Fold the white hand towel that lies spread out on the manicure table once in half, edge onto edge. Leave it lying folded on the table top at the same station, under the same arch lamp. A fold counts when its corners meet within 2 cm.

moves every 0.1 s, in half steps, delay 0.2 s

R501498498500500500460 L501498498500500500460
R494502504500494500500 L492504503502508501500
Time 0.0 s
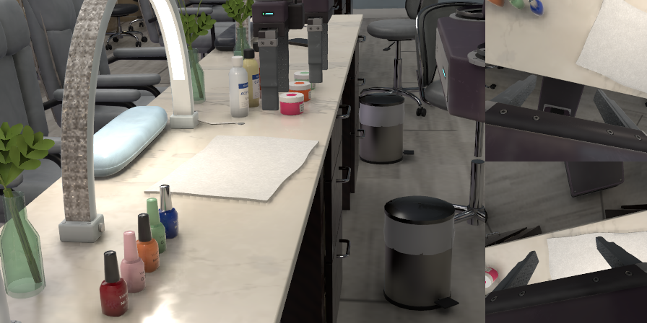C518 R536580634500600500483500401110e572463616 L513573558500600500517500599110e555466530

R482508512500484500500 L477510510504518501500
R469514524500474500500 L461520517507532505500
R459520533502466501500 L449526525509544506500
R452526539502456501500 L441534530512554507500
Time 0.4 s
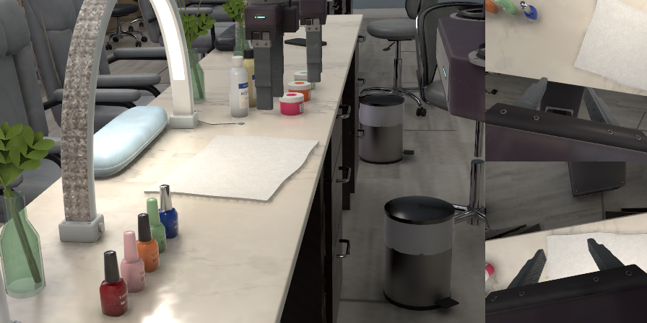C518 R532582637501600499494500400070e569466618 L508576560499600502530498595070e551469531

R448530539501448503500 L437540533513560510500
R450534538499446502500 L439544534513566510500
R453536537501444503500 L445544534515568510500
R459538533502444501500 L452546533515568510500
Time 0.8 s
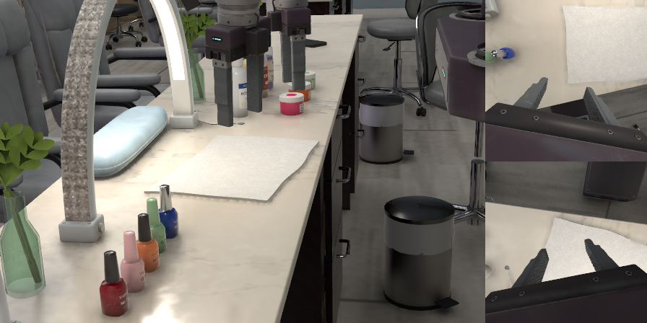C518 R521589646501600499529499404070e560475624 L495584568498599512567493574070e542479534

R463538528502444501500 L459546531515568510500
R470538522501444503500 L467548530515568510500
R475540518501444503500 L474548528515568510500
R481538514501446503500 L481546525515566510500
